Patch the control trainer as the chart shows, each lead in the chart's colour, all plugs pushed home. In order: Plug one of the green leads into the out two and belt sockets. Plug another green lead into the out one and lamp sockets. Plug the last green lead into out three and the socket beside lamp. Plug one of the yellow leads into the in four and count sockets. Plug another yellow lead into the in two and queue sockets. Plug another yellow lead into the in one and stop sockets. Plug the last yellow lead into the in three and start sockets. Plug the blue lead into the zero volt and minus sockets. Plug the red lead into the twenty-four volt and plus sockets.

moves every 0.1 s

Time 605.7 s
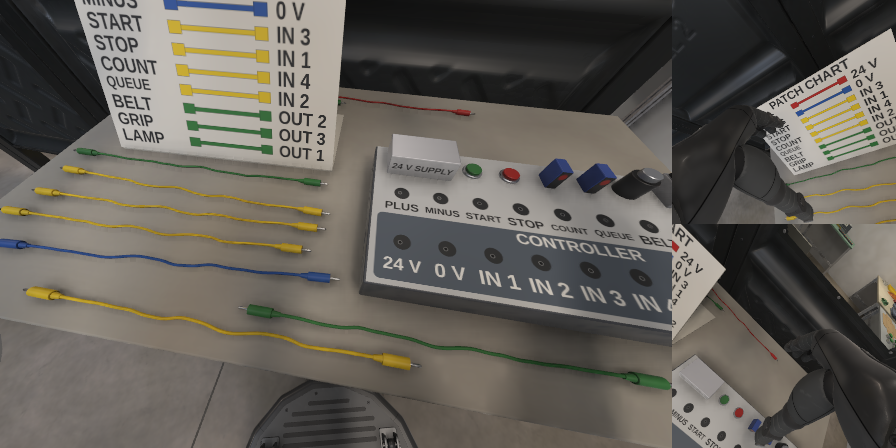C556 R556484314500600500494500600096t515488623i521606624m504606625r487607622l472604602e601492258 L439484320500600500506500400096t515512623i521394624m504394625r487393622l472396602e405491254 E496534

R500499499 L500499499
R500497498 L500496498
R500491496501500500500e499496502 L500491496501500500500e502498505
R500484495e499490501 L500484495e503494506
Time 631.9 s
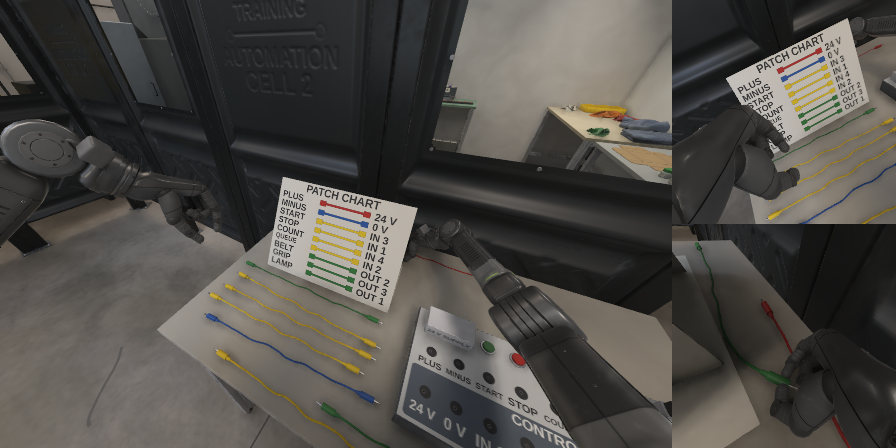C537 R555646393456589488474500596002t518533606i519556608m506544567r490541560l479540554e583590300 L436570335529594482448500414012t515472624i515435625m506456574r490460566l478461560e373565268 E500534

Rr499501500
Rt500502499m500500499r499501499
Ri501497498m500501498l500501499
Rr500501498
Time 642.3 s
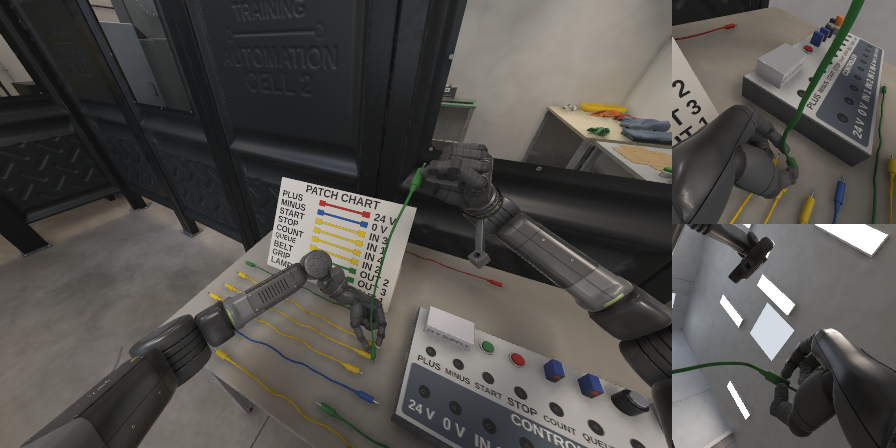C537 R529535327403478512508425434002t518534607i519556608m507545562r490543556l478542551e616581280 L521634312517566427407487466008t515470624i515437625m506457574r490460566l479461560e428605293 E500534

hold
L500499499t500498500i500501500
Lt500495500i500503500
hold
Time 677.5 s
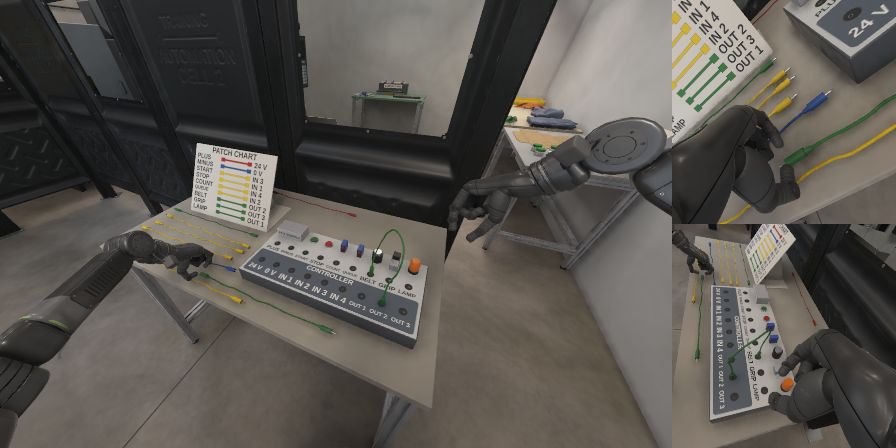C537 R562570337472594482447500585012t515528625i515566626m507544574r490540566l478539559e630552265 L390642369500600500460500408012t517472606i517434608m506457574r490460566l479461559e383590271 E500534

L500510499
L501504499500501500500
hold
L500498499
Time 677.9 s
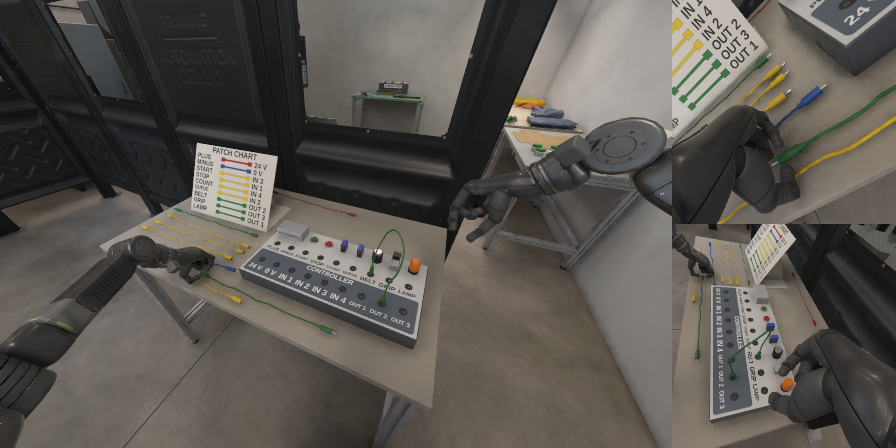C537 R562570337472594482447500585012t515528625i515566626m507544574r490540566l478539559e630552265 L390645369500600500459500409012t517472606i517434608m506457574r490460566l479461559e384591272 E500534

hold
hold
hold
L499498499
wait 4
L500499499
L500500499
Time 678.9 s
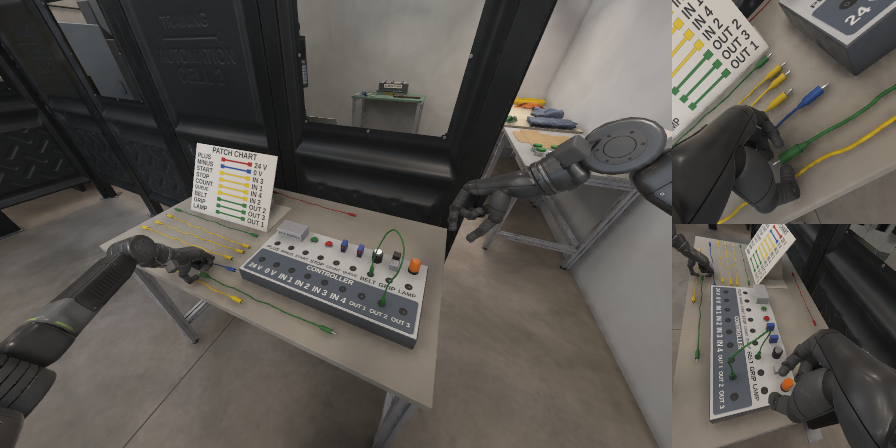C537 R562570337472594482447500585012t515528625i515566626m507544574r490540566l478539559e630552265 L389645369500600500459500409012t517472606i517434608m506457574r490460566l479461559e384591272 E500534

hold
L501501499
hold
hold
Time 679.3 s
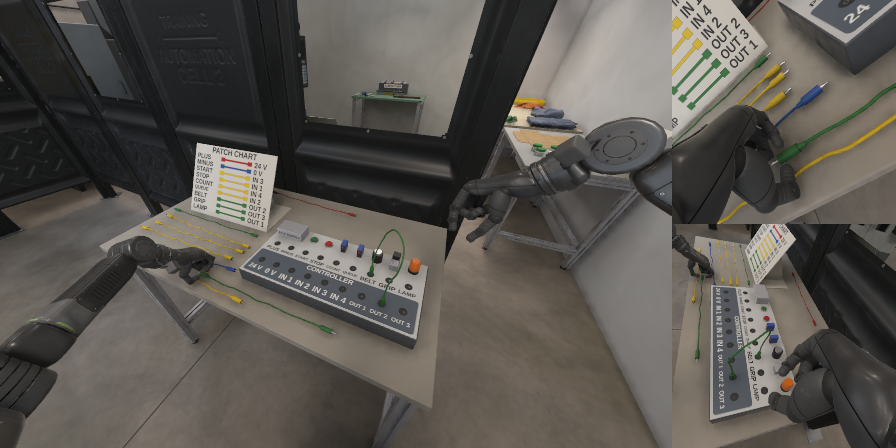C537 R562570337472594482447500585012t515528625i515566626m507544574r490540566l478539559e630552265 L390646369500600500459500409012t517472606i517434608m506457574r490460566l479461559e384591272 E500534

hold
Lt500497500i500503500
Lt500495500i500505500
hold
Li500505500
Li500505500
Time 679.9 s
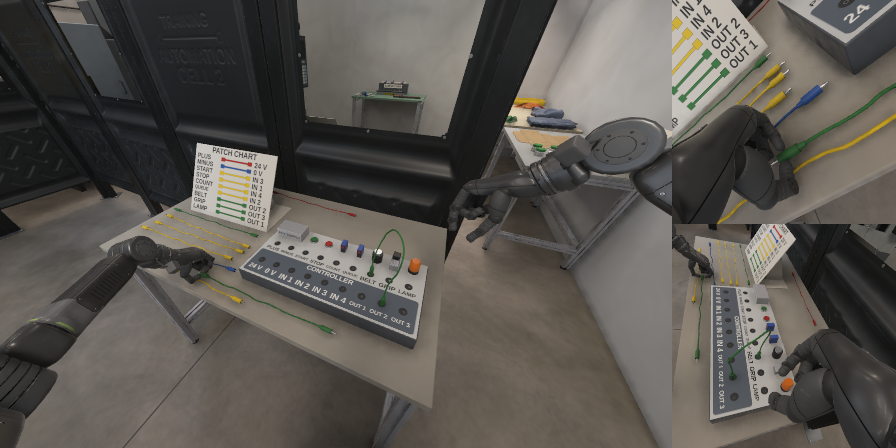C537 R562570337472594482447500585012t515528625i515566626m507544574r490540566l478539559e630552265 L390646369500600500459500409005t517468607i518438608m506457574r490460566l479461559e384591272 E500534

Lt500499500i500505500
Lt501498500i501505500
Lt501497500i501505500
Lt500500499i500501499
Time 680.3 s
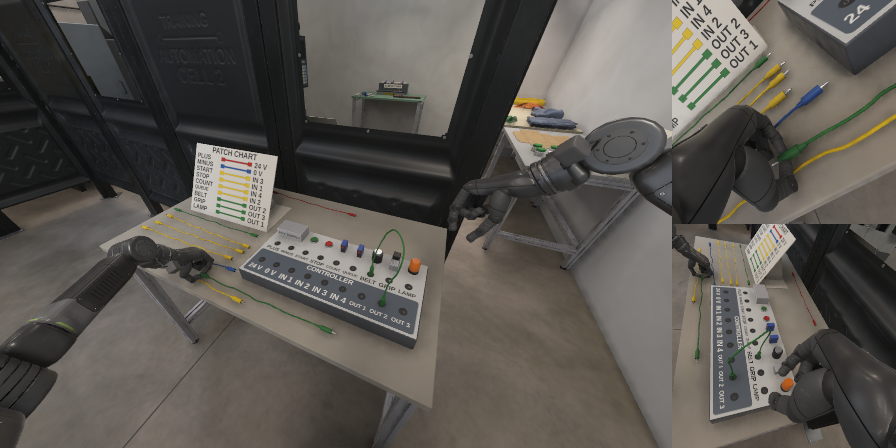C537 R562570337472594482447500585012t515528625i515566626m507544574r490540566l478539559e630552265 L390646369500600500459500409002t518466607i518443608m506457574r490460566l479461559e384591272 E500534

L500500499t500498498i500503498m500500499r500500499l500500499
Li500503497m500500497r500500497l500500497
L500500499t501496498i501504498
L500500499m500500497r500500497
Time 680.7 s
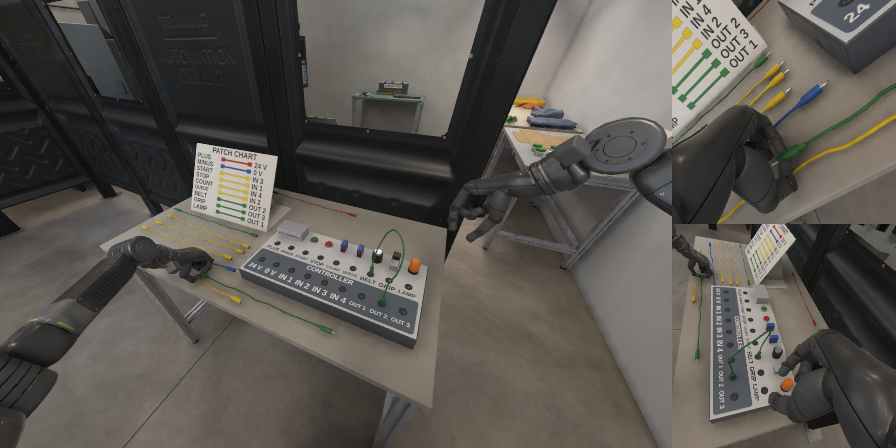C537 R562570337472594482447500585012t515528625i515566626m507544574r490540566l478539559e630552265 L390646369500600500459500409001t518466606i519443608m506457572r490460564l479461557e384591272 E500534

Lt500497499m500500497r500500497l500500498
L500501499m500500497l501499498
Lm500500497r500500497l501499498
Lm500500497r500500497l500499498
L500500499
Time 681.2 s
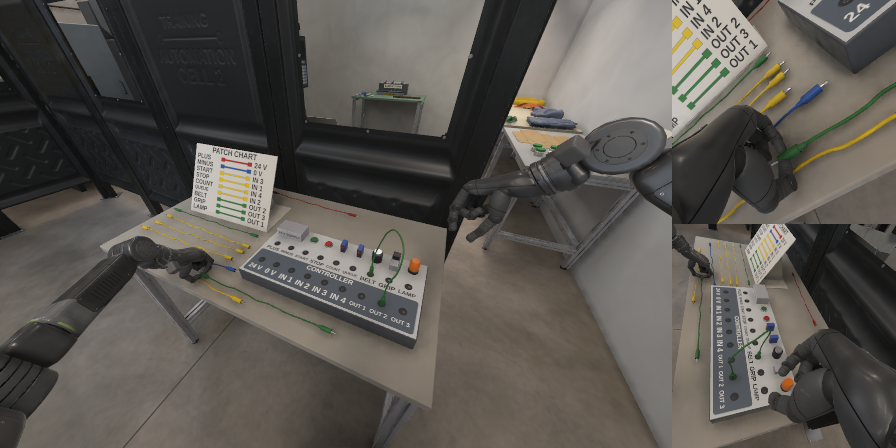C537 R562570337472594482447500585012t515528625i515566626m507544574r490540566l478539559e630552265 L389646370500600500459500409000t518466606i519443608m506457567r490460559l479459554e384591272 E500534

Lm500499498r499499498l500499498
hold
hold
Lm500500499r500498499
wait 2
R500499499499502500500t501497500i500504500 L500498499t501493497i501508496r500500501l500500501
R500500499499503500500 L500494499t501488494i502512493
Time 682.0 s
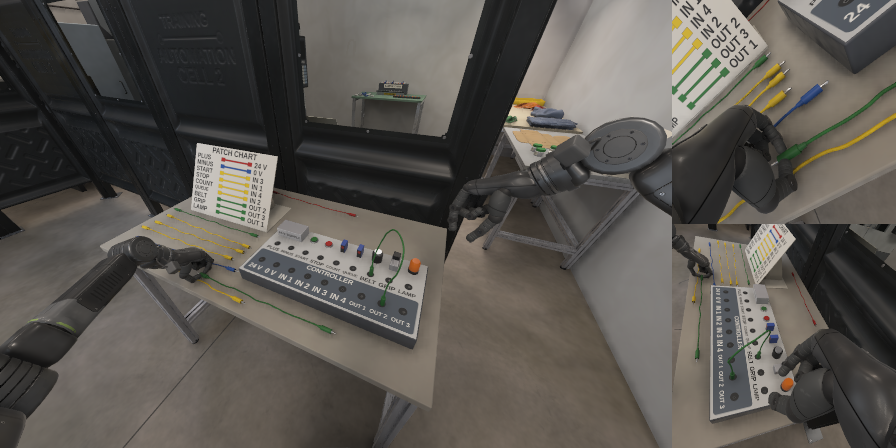C537 R562570337472594482447500585012t515528625i515566626m507544574r490540566l478539559e630552265 L389646370500600500459500409001t518466606i519443608m506456565r490457557l479459552e384591272 E500534

R500500499500501500500t500497500 L500490499t502485492i503515491r500500499l500500499
R500499499501498500500 L500487499m500499499
Rt500499500 L500484499t502485492
L500480499501499500500
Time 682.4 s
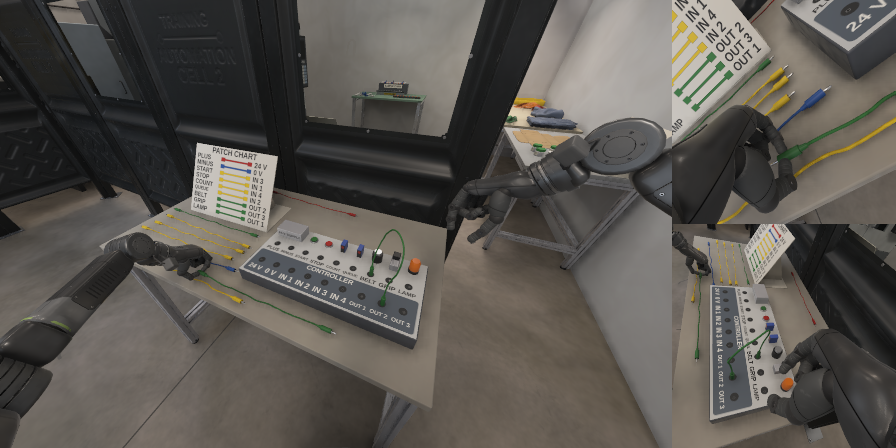C537 R562570337472594482447500585017t515525625i515569626m507544574r490540566l478539559e630552265 L389643369500600500459500409000t518465606i519444608m506455564r490458557l478459551e383590271 E500534

L499472499508498500500m500500499
L497464497515496499500
L495454496521495499500
L495446495524495499500
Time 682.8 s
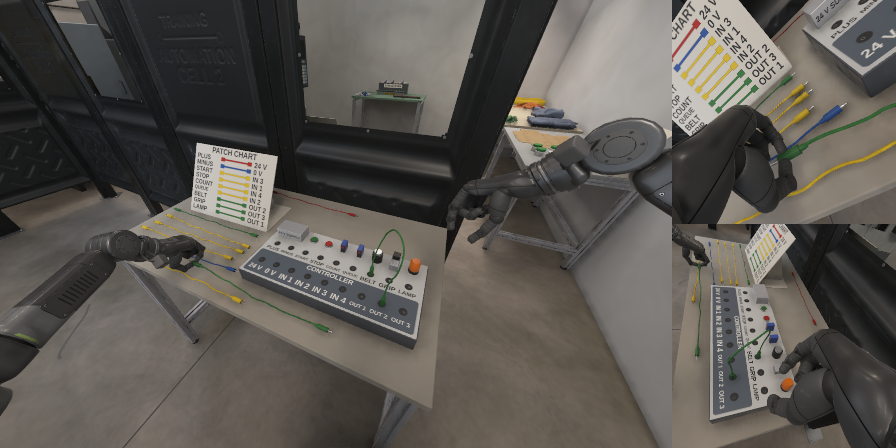C538 R562570337472594482447500585017t515524625i515569626m507544574r490540566l478539559e630552265 L389632369500599513463512408000t518465606i519444608m506455563r490458556l478459551e377587263 E500534

L495442496525495499500
L495443496525495499500
L494443497525496498500e484480470
L493444496525497498500
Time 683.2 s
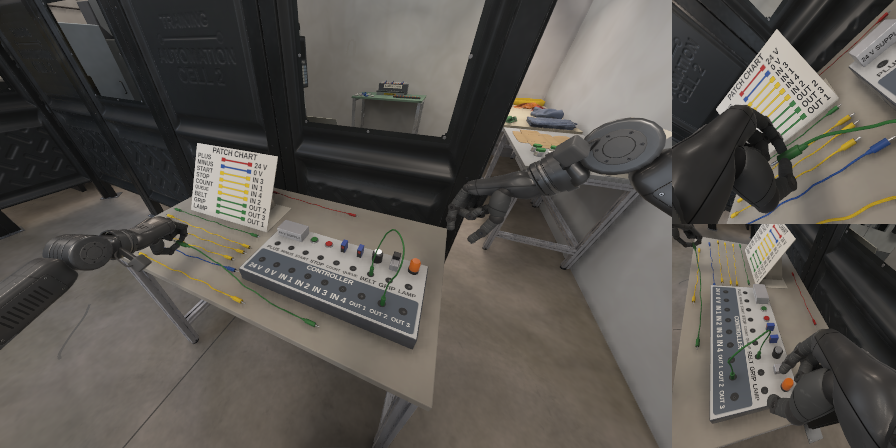C537 R562570337472594482447500585017t515524625i515569626m507544574r490540566l478539559e630552265 L386607370498588548469545416000t518465606i519444608m506455563r490458556l478459551e369581250 E500534

L492445496525497498500
L493445496525498497500
L493445497525499497500
L493446498525499497500
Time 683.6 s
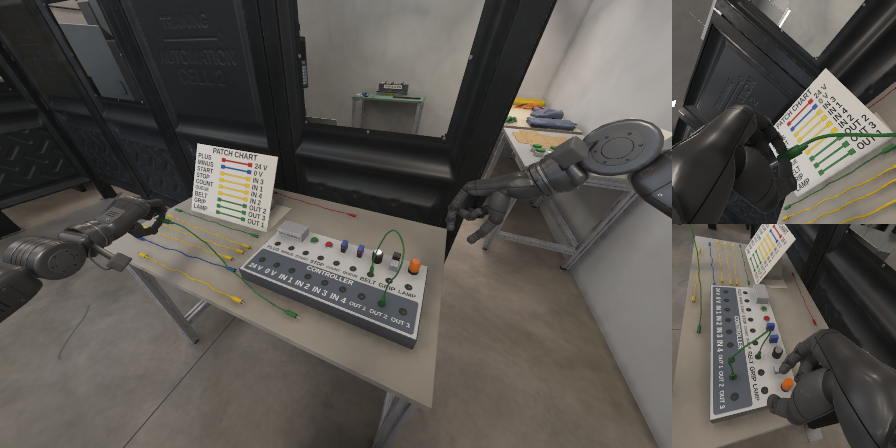C537 R562570337472594482447500585017t515524625i515569626m507544574r490540566l478539559e630552265 L383585369499567574473571435000t518465606i519444608m506455563r490458556l478459551e366575242 E500534

L493446498525500497500
L493448498525501497500
L492448498525502497500
L494452499525502496500
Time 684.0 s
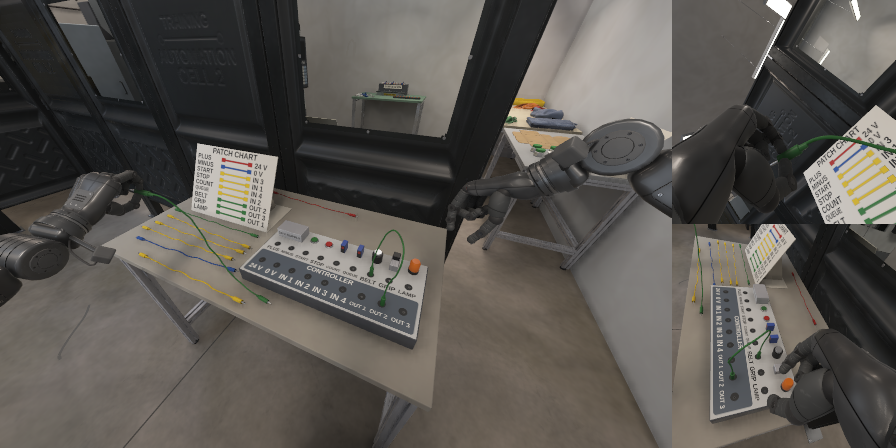C537 R562570337472594482447500585017t515524625i515569626m507544574r490540566l478539559e630552265 L381564370502539592476589462000t518465606i519444608m506455563r490458556l478459551e365571240 E500534

L496457499525503496500
L498464500525504496500
L499469500525505497500
L500473500525505496500
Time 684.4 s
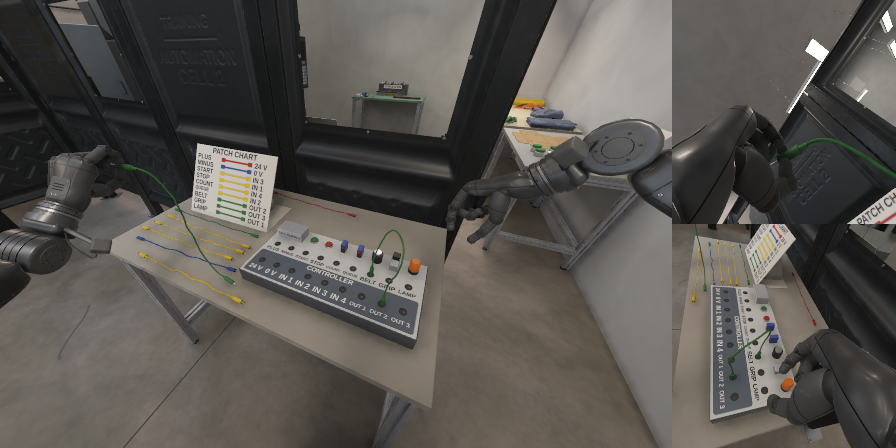C537 R562570337472594482447500585017t515524625i515569626m507544574r490540566l478539559e630552265 L379550370507511599479597491000t518465606i519444608m506455563r490458556l478459551e366576245 E500534

L501477500524506496500
L501481500524506496500
L501483500522506497500
L501485500519505498500
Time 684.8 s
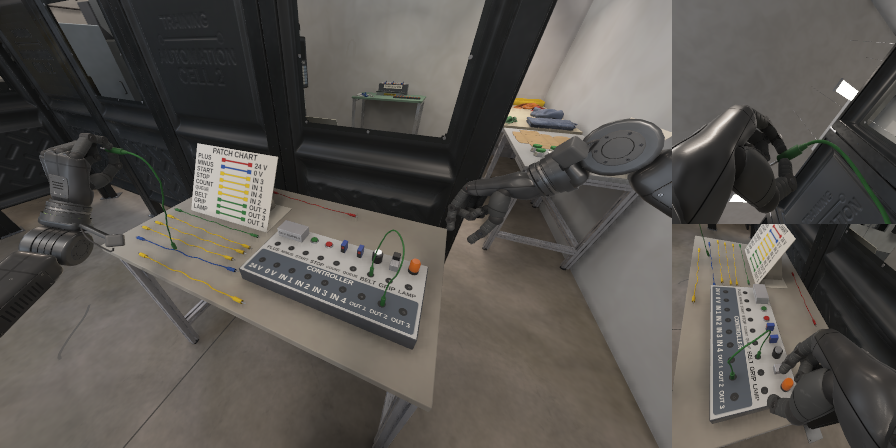C537 R562570337472594482447500585017t515524625i515569626m507544574r490540566l478539559e631552265 L380539369515475596485595527000t518465606i519444608m506455563r490458556l478459551e372583255 E500534

L501486500512503499500
L501487499
L500487498
L501487498
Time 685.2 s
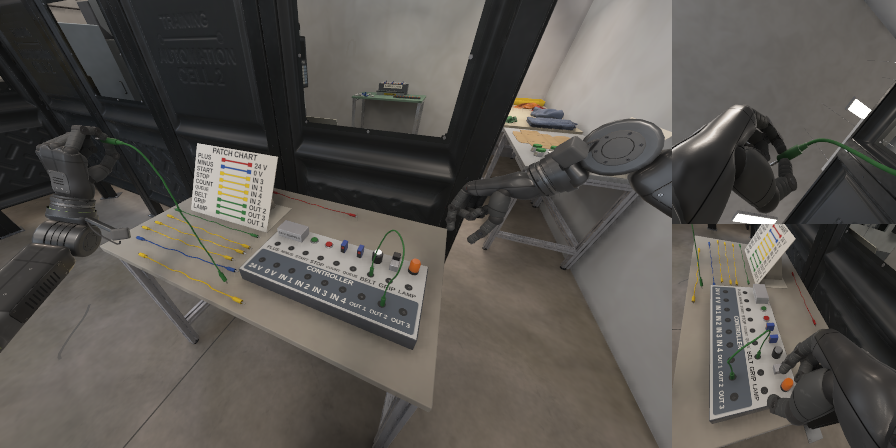C537 R562570337472594482447500585017t515524625i515569626m507544574r490540566l478539559e630552265 L380535369517465592486592537000t518465606i519444608m506455563r490458556l478459551e374584260 E500534

L504485499500501500500
L508482500500503501500
L514479499501504502500t502485493i503515490r500499499
L520478499501505502500
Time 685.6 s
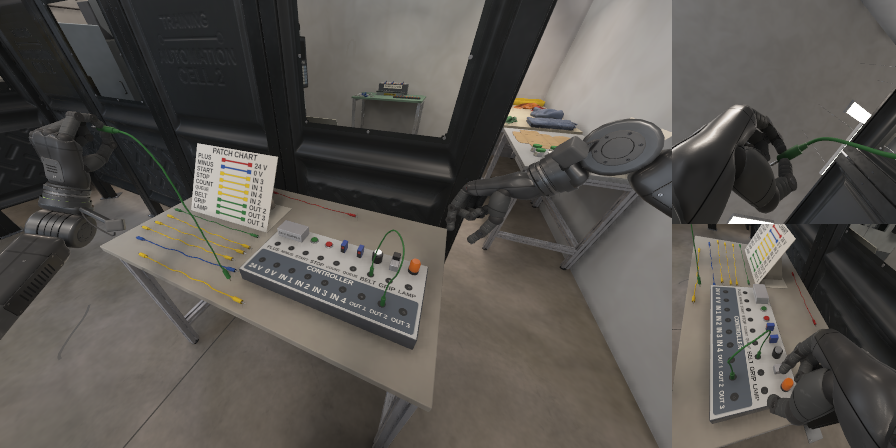C537 R562570337472594482447500585017t515524625i515569626m507544574r490540566l478539559e630552265 L383528370521465591486591538000t518465606i519444608m506455563r490457556l478459551e374582261 E500534

L526481500501506502500
L529485500501507503500
L534485500501507503500
L539481500501507503500
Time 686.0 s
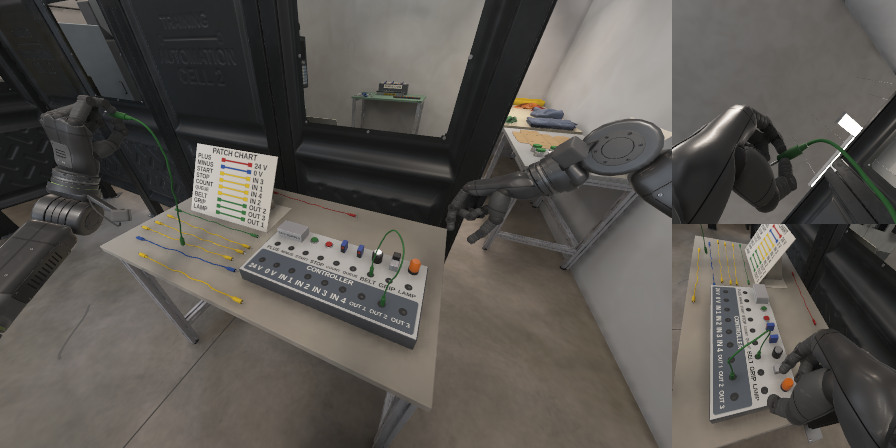C537 R562570337472594482447500585017t515524625i515569626m507544574r490540566l478539559e630552265 L394522370529465589487591540000t518465606i519444608m506455563r490457556l478459551e375581265 E500534

L545478500502508503500
L551477500502508504500
L556480500501508504500
L559485500501508503500
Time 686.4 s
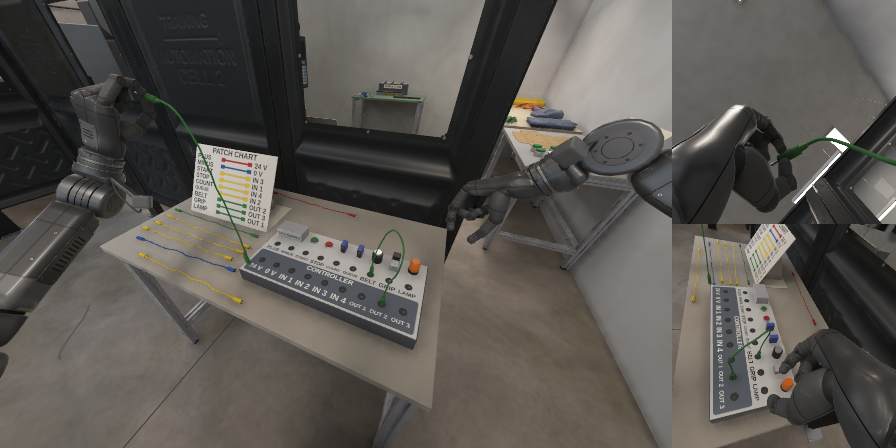C537 R562570337472594482447500585017t515524625i515569626m507544574r490540566l478539559e630552265 L413514371540465585487589543000t518465606i519444608m506455563r490457556l478459551e378580271 E500534

L561491500501508503500e515500522
L562496500502508503500
L561498500502508504500
R498499500 L560501499502508504500
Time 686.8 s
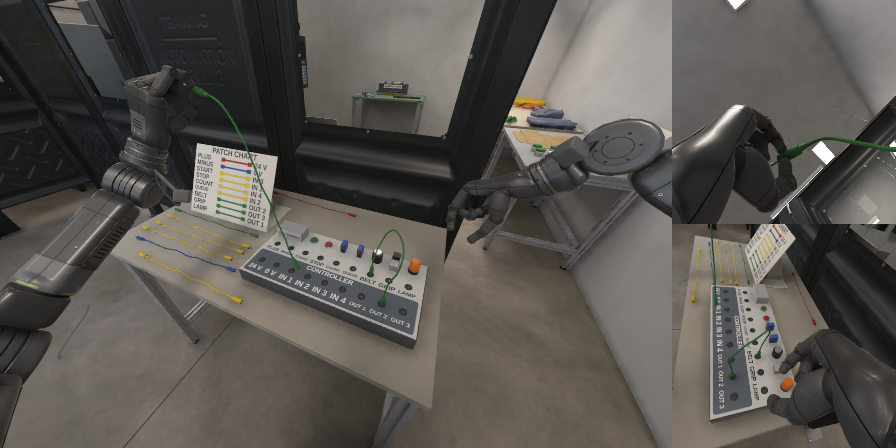C537 R562570337472594482447500585017t515524625i515569626m507544574r490540566l478539559e630552265 L437512371550465579488588546000t518465606i519444608m506455563r490457556l478459551e385581280 E500534

R487499508500499501500 L556504499501508503500
R474499519500498501500 L550505499501507503500
R461499529500497500500e476494541 L541504500501506503500
R454499534500496500500e470492545 L534502500501505502500
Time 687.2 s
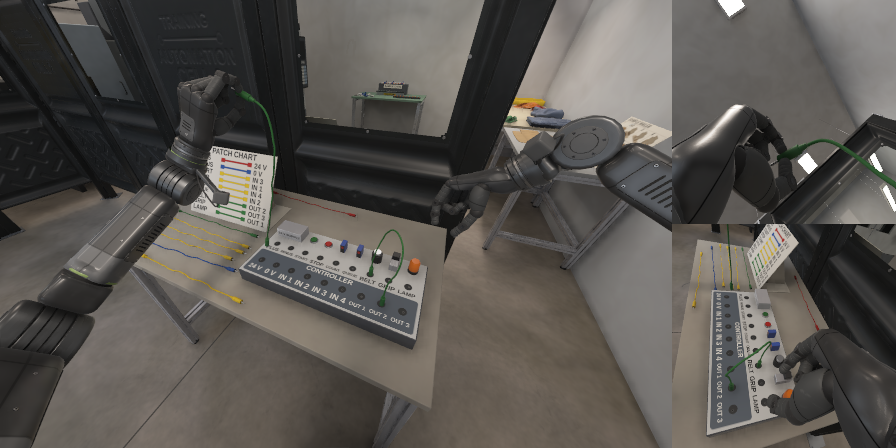C537 R556570342471594481445500584017t515524625i515569626m507544574r490540566l478539559e625552274 L455514371558466574488587548000t518465606i519444608m506455563r490457556l478459551e392582287 E500534

R450498537500496500500 L531501499501505502500
R450498537501497500500 L529502498501505502500
R451499536501497500500 L525505498500504502500
R451501536501497500500 L520507498500503501500
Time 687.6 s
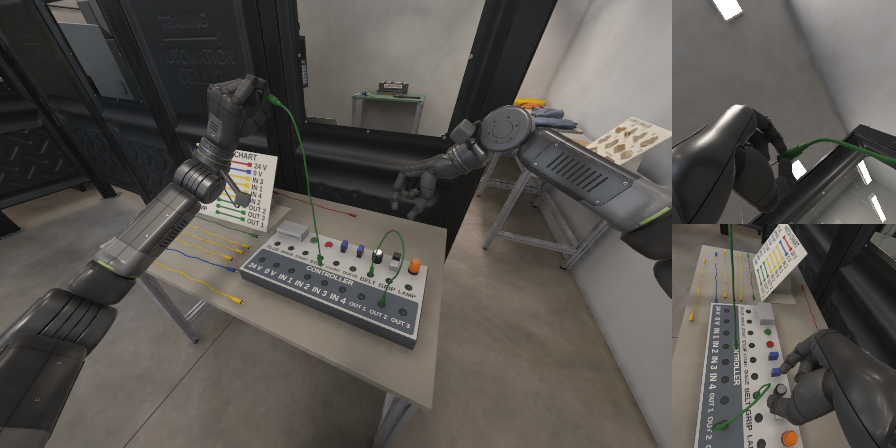C537 R535570357472594479441500581017t515524625i515569626m507544574r490540566l478539559e610549291 L469516371564467569489586550000t518465606i519444608m506455563r490457556l478459551e398582291 E500534

R452508535500497500500 L510509498
R454517534500497500500e453502530 L502510498
R460530530501497500500 L500509500
R467541525 L504508503
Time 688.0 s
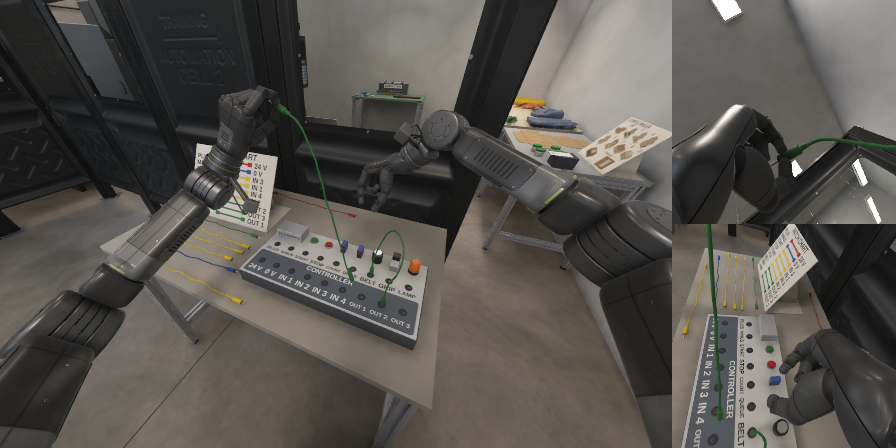C537 R518576371474594477437501578017t515524625i515569626m507544574r490540566l478539559e593550303 L472520371565468569490586550000t518465606i519444608m506455563r490457556l478459551e399584291 E500534

R476552519501499500500 L513506509
R482556514500499501500 L520504515
R486557512e481528507 L524501519
R486556511501499501500e480526506 L525501520
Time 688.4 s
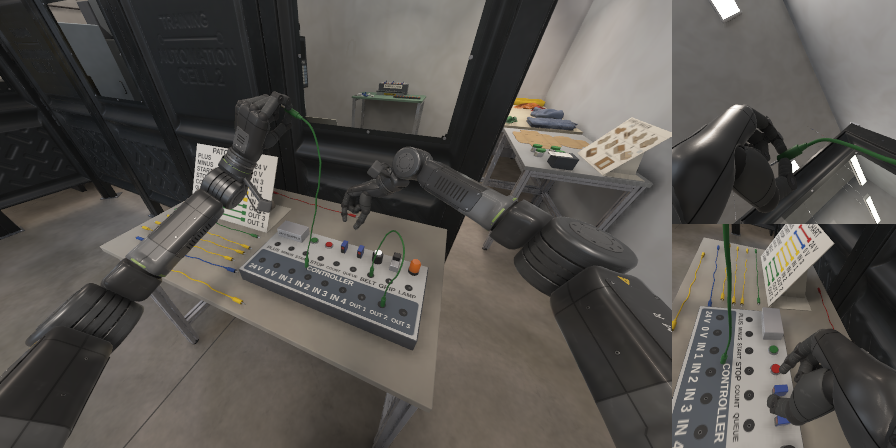C537 R509597377473594477435501576017t515524625i515569626m507544574r490540566l478539559e583560307 L478522377565468569490586550000t518465606i519444608m506455563r490457556l478459551e406583295 E500534

R488547509 L523500519
R490535506 L519499516
R495519503 L511499508
L505498502
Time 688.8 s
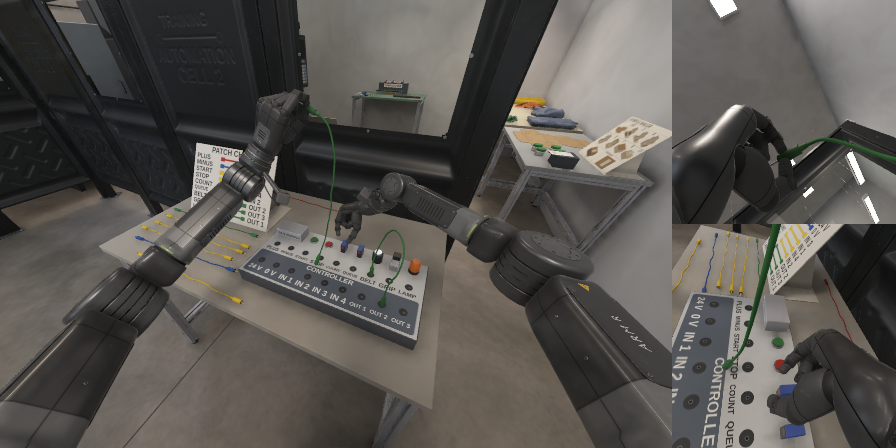C538 R505611380473594477435500576017t515524625i515569626m507544574r490540566l478539559e577567308 L485522383565468568490586550000t518465606i519444608m506455563r490457556l478459551e414581300 E500534

hold
hold
hold
hold
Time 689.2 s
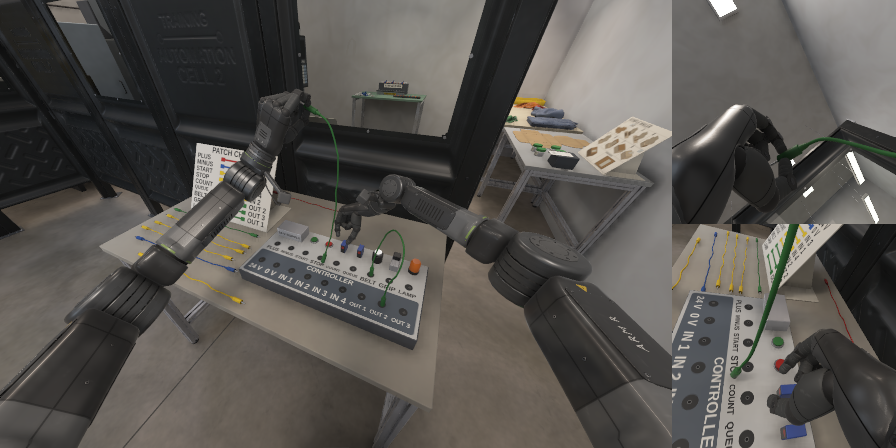C538 R505612380473594478435500576017t515524625i515569626m507544574r490540566l478539559e577567308 L485522383565468569490586550000t518465606i519444608m506455563r490457556l478459551e414581301 E500534

hold
hold
R501498499
hold
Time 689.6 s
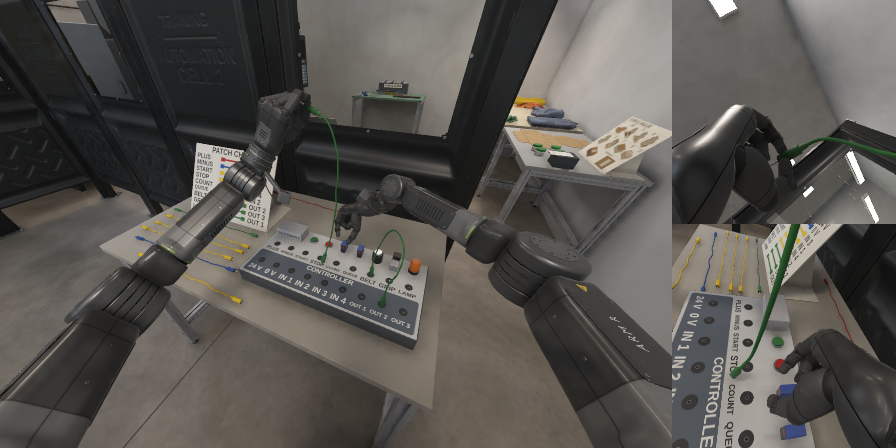C538 R505612380473594478435500576017t515524625i515569626m507544574r490540566l478539559e577567308 L485522383565468569490586550000t518465606i519444608m506455563r490457556l478459551e414581301 E500534

hold
Li503516489
hold
R499501497498502502500t500505500i500495500
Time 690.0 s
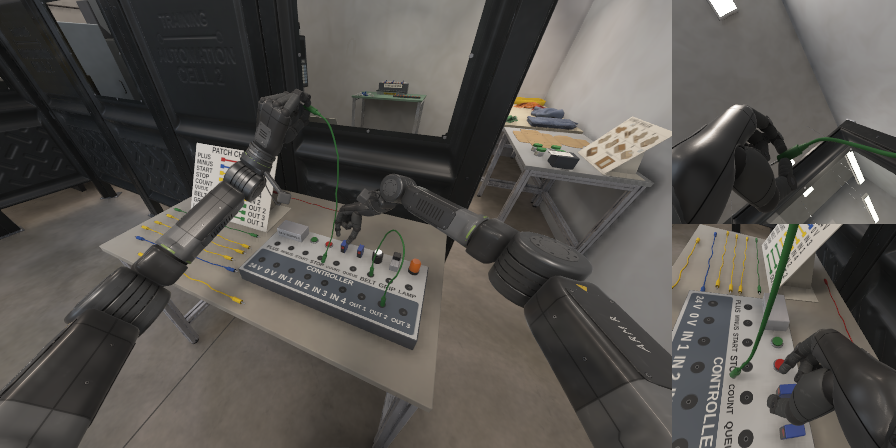C538 R505612380473594478435500576017t515524625i515569626m507544574r490540566l478539559e577567308 L485522383565468569490586550000t518465606i519444608m506455563r490457556l478459551e414581301 E500534

R496505494496507506500
R493509490494512510500t500502500i500497500
R491511489492515513500t500508498i500493498m500500499
R489513487491516514500t500501500i500498500m499500500
